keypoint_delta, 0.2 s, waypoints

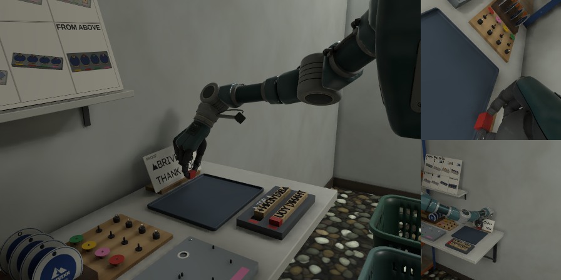R -67 361 905, -14 98 11, -60 0 -80, 10, tips 15 30 124, 15 64 125, 7 44 64, -10 42 56, -22 41 52. Base. Camera 412, -1 29 96, 100 3 0

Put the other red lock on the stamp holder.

R501488496496500493506500508t501510498i502490497m500500500r500502499l500501499 B500500500
